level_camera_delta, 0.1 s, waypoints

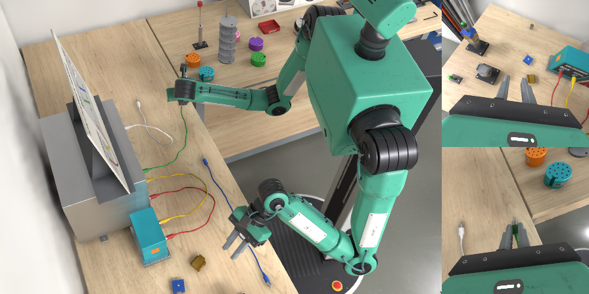R -116 1274 1246, -14 77 62, 98 1 21, 13. L 72 1151 533, -49 78 -39, -62 0 78, 25. Base. Camera 1327, 3 79 61, 100 -4 0

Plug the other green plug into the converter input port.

R500460460501473500488 L500500499 B500500500
